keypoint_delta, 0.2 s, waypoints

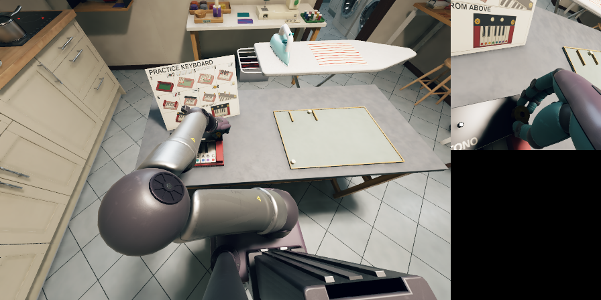R -32 585 427, -1 100 -2, 64 2 77, 19, tips 15 29 124, 23 64 125, 6 62 124, -10 43 56, -22 42 51. Base. Head -4 60. Camera 666, 0 87 50, 100 0 0

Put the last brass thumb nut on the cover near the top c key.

R498502502501501528499499472t505517495i499493498m500496499r500500500l501499500 B500500500
